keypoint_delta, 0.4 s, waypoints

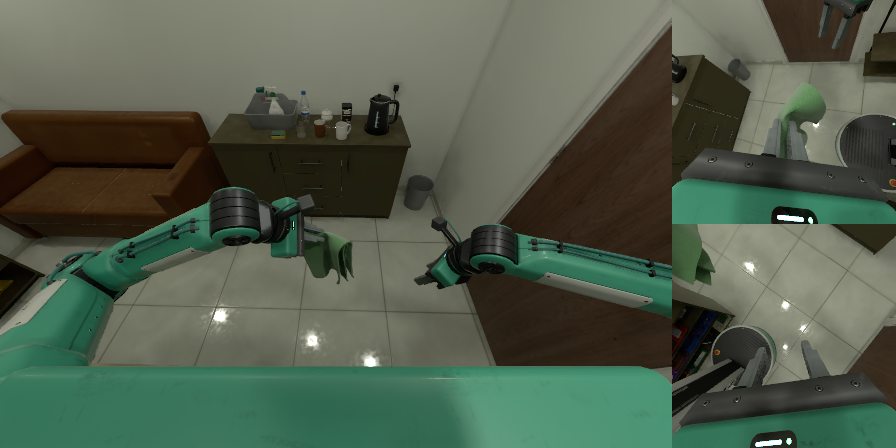R 239 544 282, -24 94 25, 72 0 69, 50. L -42 415 313, 55 74 38, 6 43 -90, 10. Base. Head 0 50. Camera 1625, 0 77 64, 100 0 0

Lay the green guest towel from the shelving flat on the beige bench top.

R499500500 L499500500500497503501501495 B501501548
